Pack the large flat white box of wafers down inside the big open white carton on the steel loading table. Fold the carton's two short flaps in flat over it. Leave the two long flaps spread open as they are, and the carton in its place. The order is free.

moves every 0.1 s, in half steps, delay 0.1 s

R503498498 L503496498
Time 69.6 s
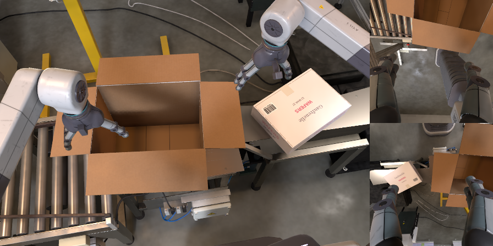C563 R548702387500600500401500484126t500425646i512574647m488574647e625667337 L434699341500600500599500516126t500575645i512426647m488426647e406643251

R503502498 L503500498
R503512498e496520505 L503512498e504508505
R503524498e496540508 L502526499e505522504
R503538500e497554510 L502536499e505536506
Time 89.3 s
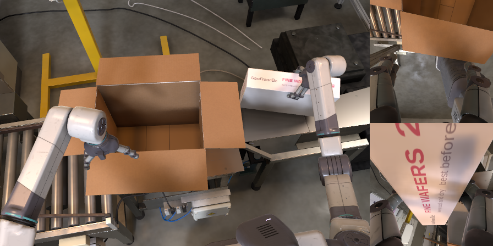C563 R605807451466590526485522404086t500447646i512550646m488550647e617777342 L434739342500600499599500516126t500575645i512426647m488426647e403686251

R490452500510506503500 L478506504508504494500
R481426505512508503500 L463514511510508490500t500495500i500505500m500505500
R472402506514510502500e480486513 L446520518513512485500t500496500i500504500m500504500
R468388504514512502500 L434524522517516482500t500496500i500505500m500505500
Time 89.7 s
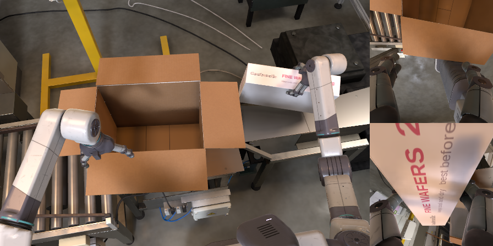C563 R602798453466588532480527406086t500447646i512550646m488550647e616776343 L429742344506600505599494511121t500570646i512432647m488432647e398693250

R463384501514512502500 L429524522519516483500
R465384497512512503500 L426524521522514486500t500497500i500504500m500504500
R467386493511510502500 L425522520522514489500t500497500i500504500m500504500
R466384488508510501500 L422522517522514489500t500497500i500504500m500504500
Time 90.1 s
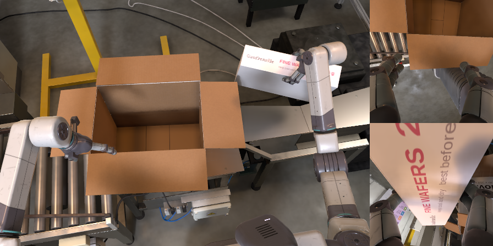C563 R595775454468585541471533410086t500448646i512550646m488550647e612771346 L413747351520596518598480498111t500565646i512437647m488437647e392708247

R465388484507508500500 L422520514523514490500t500497500i500504500m500504500
R464386479507508500500e469454521 L421522512524512492500t500497500i500504500m500504500
R462386476504506499500e464448522 L419524509525510496500t500497500i500504500m500504500
R462388473503506498500 L421526505526510498500t500497500i500504500m500504500
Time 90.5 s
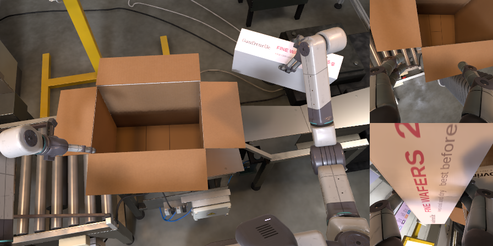C563 R586753452471584545466535413086t500448646i512550646m488550647e606762350 L396753356530590531595474484102t500561646i512442647m488442647e389721245

R461390469500504497500 L422530504528508497500t500497500i500504500m500504500
R461390465499504496500 L428532502529506498500t500497500i500504500m500504500
R459392459496502495500 L433536498528504501500t500497500i500504500m500504500
R455394454496500495500e494420509 L442542494530502503500t500497500i500505500m500505500
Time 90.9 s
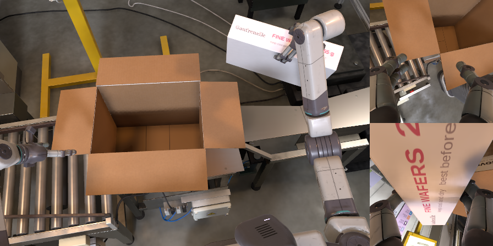C563 R577732446475587543464533413086t500448646i512550646m488550647e599747354 L379760358534582547593477473094t500558646i512446647m488446647e388737242

R452402451495498496500e538412507 L454546492528500504500t500496500i500505500m500505500
R453408448494498495500e553402500 L464550489528500504500t500496500i500505500m500505500e513588485
R449418443491496494500e538396494 L473556488529498505500t500496500i500505500m500505500e521590479
R441424439489494496500e514392489 L480560487529494505500t500496500i500505500m500505500
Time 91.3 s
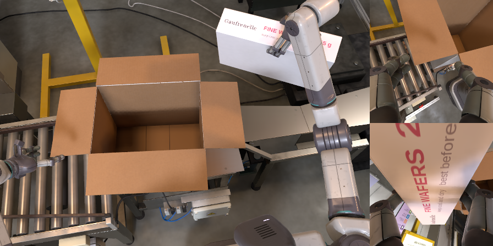C563 R565714436478591537466528410086t500448646i512550646m488550647e607728354 L368771358533570563594485469085t500554646i512452647m488452647e391758238

R435430434489492496500e496400485 L488564487529492505500t500496500i500505500m500505500
R428438432490492497500 L495568484529492505500t500496500i500505500m500505500
R425452434492490496500e473430485 L501570482526492505500t500496500i500505500m500505500
R419460436493488498500e473432481 L506564485524490505500t500496500i500505500m500505500
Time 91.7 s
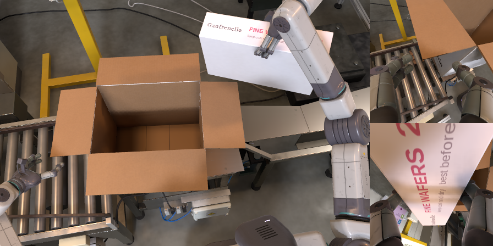C563 R549702423480594526472520406086t500448646i512550646m488550647e605711351 L365786355526556578596495471075t500549646i512457647m488457647e401778231

R418468439494490499500e469440479 L507548490518492504500t500496500i500505500m500505500
R413474438497488500500e466444478 L508526491512494503500t500496500i500505500m500505500
R412486441497488500500e465450477 Lt500496500i500505500m500505500
R408484442501488502500e463446475 L503494498t500496500i500505500m500505500
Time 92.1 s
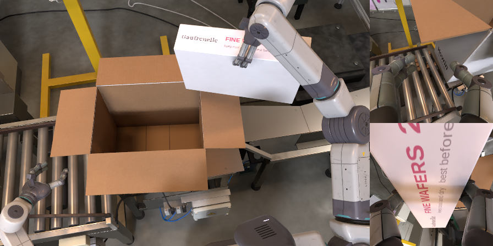C563 R530699411479596520480516403086t500447646i512550647m488550647e599699347 L366796354521547586597500477065t500545646i512463647m488463647e407787228

R409496446501490502500e451464479 Lt500495500i500505500m500505500
R406498449504490502500e442480486 Lt500495500i500505500m500505500
R406504453505490504500e438494492 Lt500495500i500505500m500505500
R408504455506490505500e440498490 Lt500495500i500505500m500505500
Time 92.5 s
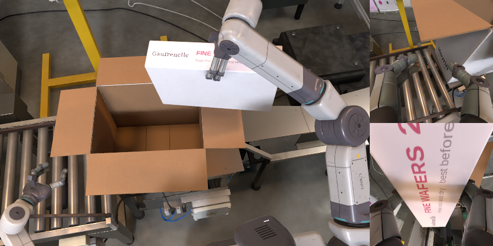C563 R508700400477596518488516402086t500448646i512550647m488550647e589695344 L366796354521547586597500476054t500539646i512468647m488468647e407787228

R406510456509488506500e440506490 Lt500495500i500505500m500505500
R406508456509488506500e435500487 Lt500495500i500505500m500505500
R407510457509490506500e434500482 Lt500495500i500505500m500505500
R404512457510492507500e433502481 Lt500494500i500505500m500505500
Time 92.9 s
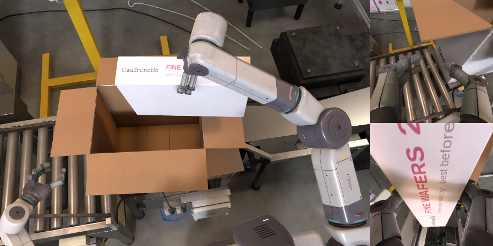C563 R486704392472594520495520402086t500448646i512550647m488550647e577696342 L366796354521547586597500476042t500534646i512474647m488474647e407787228

R404516460512492506500e430508478 Lt500494500i500505500m500505500
R409512463513490508500e433510478 Lt500494500i500505500m500505500
R416514466513490508500e436508476 Lt500494500i500505500m500505500
R430510470510494507500e442506474 Lt500494500i500505500m500505500
